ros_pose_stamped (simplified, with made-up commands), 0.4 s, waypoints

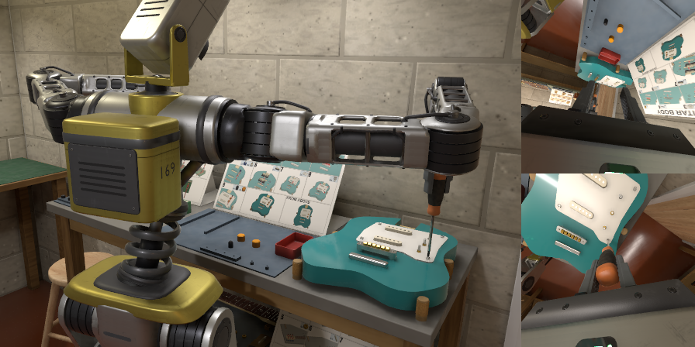R 333 -518 225, 0 0 -100, 48 -88 0, 29. L 359 59 264, 0 -71 -70, 100 0 0, 46. Base. Camera -687 -487 503, 90 34 -26, 36 -93 1
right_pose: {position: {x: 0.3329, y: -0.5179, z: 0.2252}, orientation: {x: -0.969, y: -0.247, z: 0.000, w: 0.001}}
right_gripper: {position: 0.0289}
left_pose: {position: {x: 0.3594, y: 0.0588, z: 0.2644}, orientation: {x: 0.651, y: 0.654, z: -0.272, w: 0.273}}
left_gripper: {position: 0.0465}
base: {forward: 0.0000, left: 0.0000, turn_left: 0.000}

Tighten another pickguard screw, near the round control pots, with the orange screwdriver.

right_pose: {position: {x: 0.3325, y: -0.5160, z: 0.2261}, orientation: {x: -0.781, y: -0.625, z: 0.001, w: 0.000}}
right_gripper: {position: 0.0002}
left_pose: {position: {x: 0.3593, y: 0.0590, z: 0.2646}, orientation: {x: 0.651, y: 0.654, z: -0.272, w: 0.273}}
